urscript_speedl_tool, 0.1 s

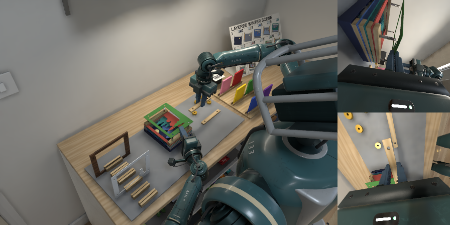R 162 742 848, 0 100 0, 71 0 -71, 17. L 77 790 725, -28 0 96, 0 -100 0, 1. Base. Camera 1694, 2 69 72, 100 -3 0

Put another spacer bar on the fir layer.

speedl(in_tool([-0.169, -0.077, 0.001, 0.00, 0.00, 0.00]), a=5) # right
rq_move(255) # right
speedl(in_tool([0.000, 0.000, 0.000, 0.00, 0.00, 0.00]), a=5) # left
rq_move(254) # left
set_base([0.000, 0.000, 0.00])
